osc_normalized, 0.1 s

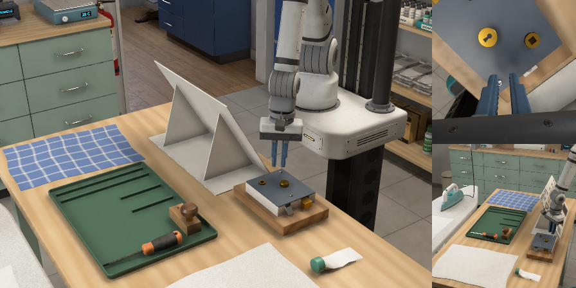R 348 195 109, 7 3 -100, 80 -59 4, 13. Base. Camera 1240 1314 933, -46 -75 -47, -84 54 -2

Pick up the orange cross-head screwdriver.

[0.155, 0.068, 0.028, -0.022, -0.078, 0.206, 0.25, 0.000, 0.000, 0.000]
